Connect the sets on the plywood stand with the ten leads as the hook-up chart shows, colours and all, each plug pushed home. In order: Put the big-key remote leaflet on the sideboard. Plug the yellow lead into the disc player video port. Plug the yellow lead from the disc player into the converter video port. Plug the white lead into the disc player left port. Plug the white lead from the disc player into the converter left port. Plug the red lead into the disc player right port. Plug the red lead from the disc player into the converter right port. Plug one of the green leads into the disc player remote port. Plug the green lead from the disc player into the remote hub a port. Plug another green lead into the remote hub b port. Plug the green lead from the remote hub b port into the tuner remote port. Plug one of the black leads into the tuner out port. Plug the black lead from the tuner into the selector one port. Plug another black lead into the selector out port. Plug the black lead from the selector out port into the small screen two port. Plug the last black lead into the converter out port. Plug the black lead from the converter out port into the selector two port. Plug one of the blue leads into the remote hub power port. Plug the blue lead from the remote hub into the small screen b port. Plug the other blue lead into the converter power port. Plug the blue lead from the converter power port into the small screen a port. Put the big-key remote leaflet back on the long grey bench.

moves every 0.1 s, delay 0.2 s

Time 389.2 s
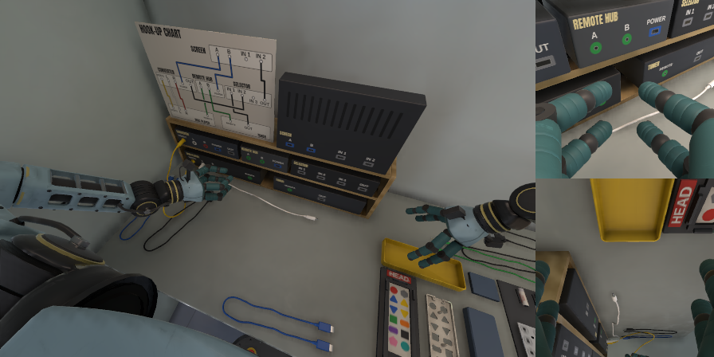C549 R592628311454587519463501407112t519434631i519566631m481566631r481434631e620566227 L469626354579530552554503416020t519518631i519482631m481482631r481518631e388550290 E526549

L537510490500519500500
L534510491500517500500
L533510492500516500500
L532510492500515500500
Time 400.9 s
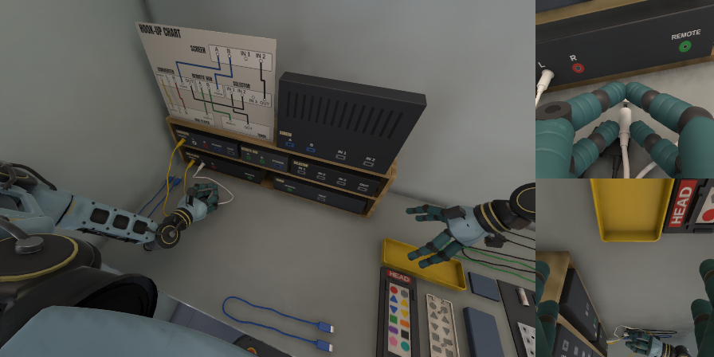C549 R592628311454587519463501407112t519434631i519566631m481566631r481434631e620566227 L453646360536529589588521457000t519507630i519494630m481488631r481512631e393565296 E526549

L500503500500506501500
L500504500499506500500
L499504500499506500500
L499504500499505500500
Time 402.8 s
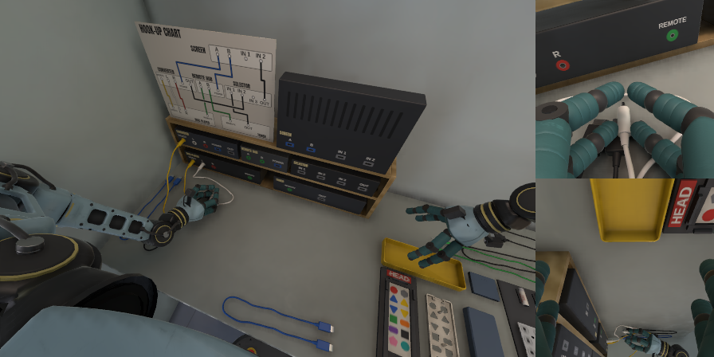C549 R592628311454587519463501407112t519434631i519566631m481566631r481434631e620566227 L453650360547530583581522446004t519511631i519491631m481487631r481513631e394565296 E526549

hold
hold
L499500500
hold
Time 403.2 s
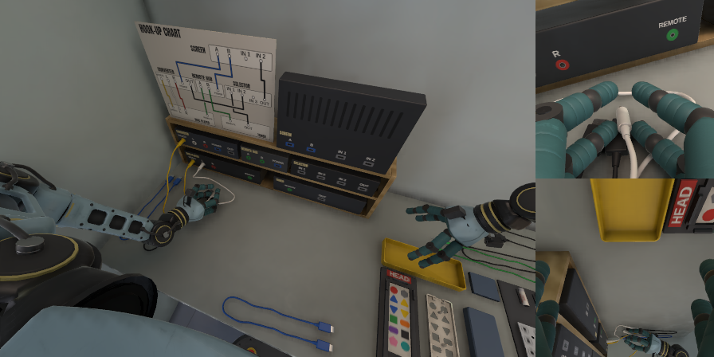C549 R592628311454587519463501407112t519434631i519566631m481566631r481434631e620566227 L453650360547530583581522446010t519513631i519487631m481487631r481513631e394565296 E526549

hold
hold
hold
hold
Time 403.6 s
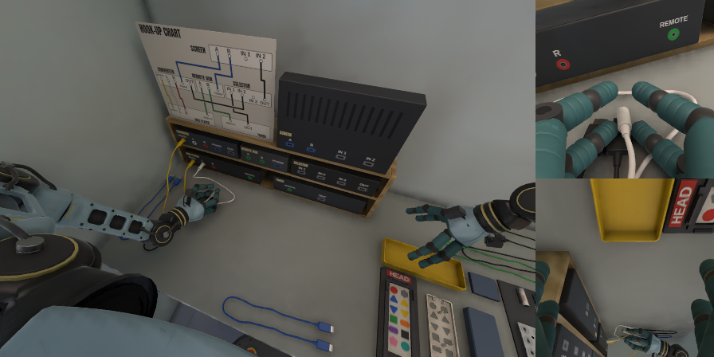C549 R592628311454587519463501407112t519434631i519566631m481566631r481434631e620566227 L453650360547530583581522446010t519513631i519487631m481487631r481513631e394566296 E526549

hold
hold
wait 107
L501499499499500501500
L501498499498499502500r500501500
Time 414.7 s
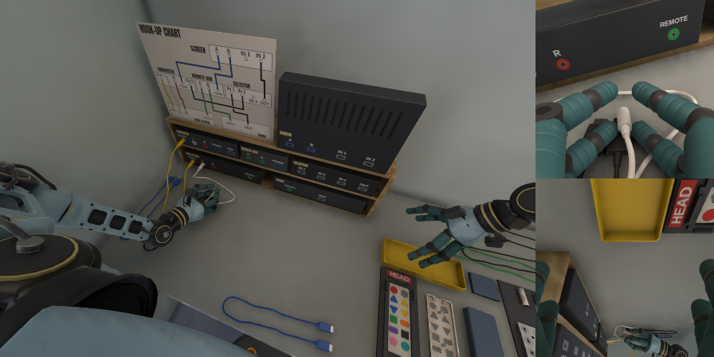C549 R592628311454587519463501407112t519434631i519566631m481566631r481434631e620566227 L453650360547530583581522446010t519513631i519487631m481487631r481513631e394566296 E526549

L501498500496497503500
L501498500495496504500t500501500i500499500m500499500
L501498501494496504500
L501498501493496504500
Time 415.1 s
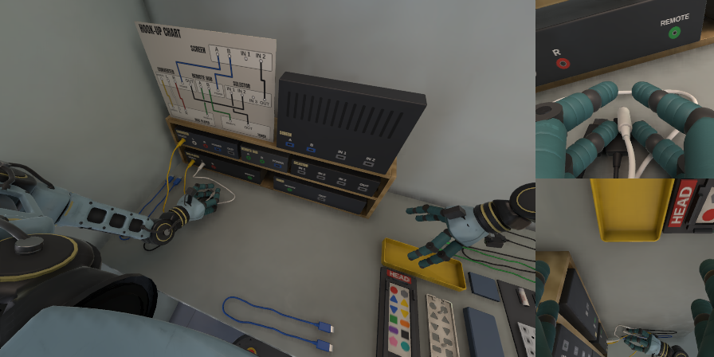C549 R592628311454587519463501407112t519434631i519566631m481566631r481434631e620566227 L453650360545533583582522447010t519513631i519487631m481487631r481514631e393565296 E526549

L502498501493496504500
L502498501493496504500t500501500i500499500m500499500r500501500
L502498501493496504500
L502497501493496504500
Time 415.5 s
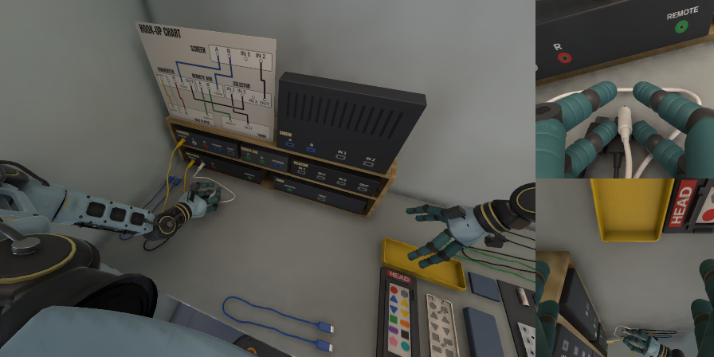C549 R592628311454587519463501407112t519434631i519566631m481566631r481434631e620566227 L454650361539541582583522449012t519514631i519486631m481486631r481514631e392563295 E526549

L502497500494497503500
L502498500495497503500
hold
hold
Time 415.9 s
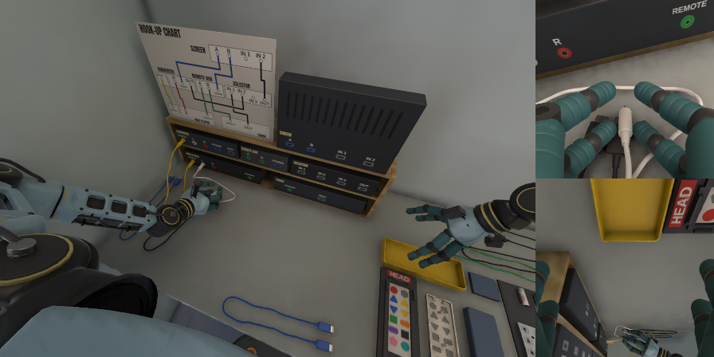C549 R592628311454587519463501407112t519434631i519566631m481566631r481434631e620566227 L454649361534549580584521451013t519515631i519485631m481485631r481515631e392562295 E526549

hold
hold
hold
hold
L500498499
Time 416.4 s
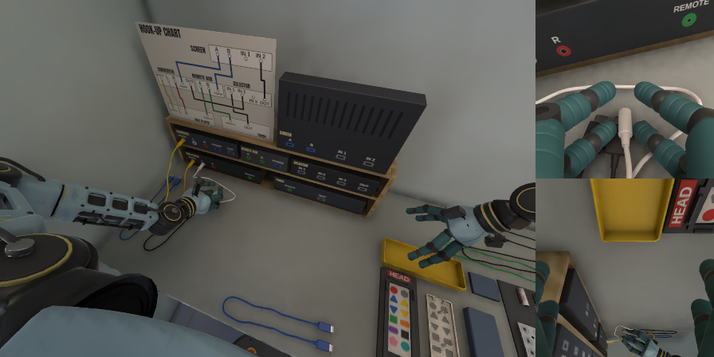C549 R592628311454587519463501407112t519434631i519566631m481566631r481434631e620566227 L454649361533551580585522452013t519515631i519485631m481485631r481515631e392562295 E526549

Lt500495500i500505500m500506500r500495500
hold
Lt500495500i500505500r500495500
L499499499t500495500i500506500m500500499r500500499
Lt500495500i500506500m500500499r500500499
Lt500499499i500502499m500505498r500496498
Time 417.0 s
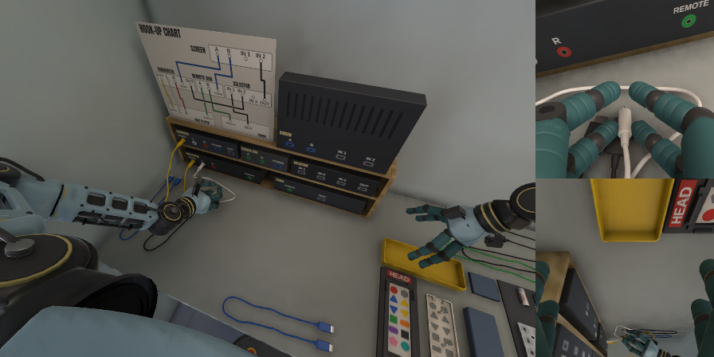C549 R592628311454587519463501407112t519434631i519566631m481566631r481434631e620566227 L454649361533551580585522452003t519510631i519490631m481488632r481513632e392561295 E526549

Lt500497498i500505497m500510497r500491497
L500499499t500494496i500510494m500515494r500485495
Lt500491495i500514492m500519491r500481492
Lm500518492
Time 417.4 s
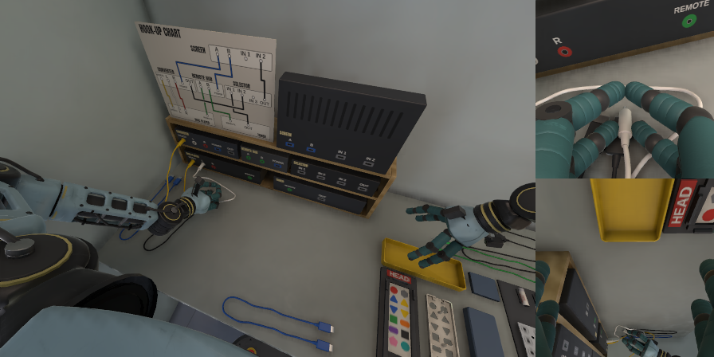C549 R592628311454587519463501407112t519434631i519566631m481566631r481434631e620566227 L454649361533551580585522452000t519507630i519494630m481489631r481513631e392561295 E526549

hold
hold
L499493497
L498486496
L498477496
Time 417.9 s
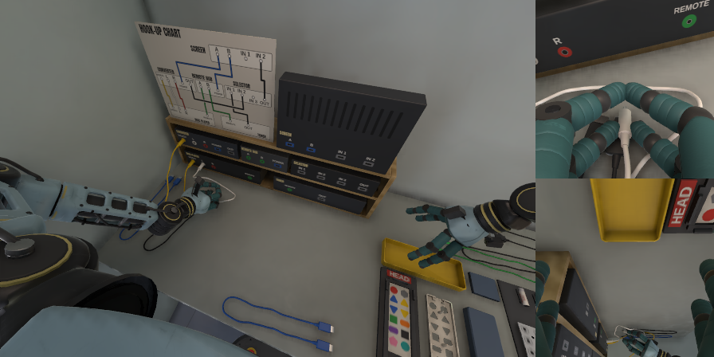C549 R592628311454587519463501407112t519434631i519566631m481566631r481434631e620566227 L454648361533551580585522452000t519506629i519495630m481489631r481512631e392561294 E526549

L497471496501500500500
L496467498505500498500
L495467501509499497500
L491467505512499496500
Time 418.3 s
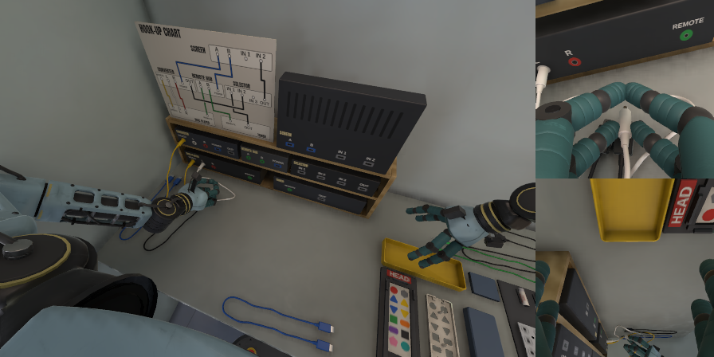C549 R592628311454587519463501407112t519434631i519566631m481566631r481434631e620566227 L453640360533550580585522452000t519506629i519495630m481489631r481512631e388557290 E526549

L487468508513498496500
L483469511514498495500
L480471513514498495500
L478474515514499495500
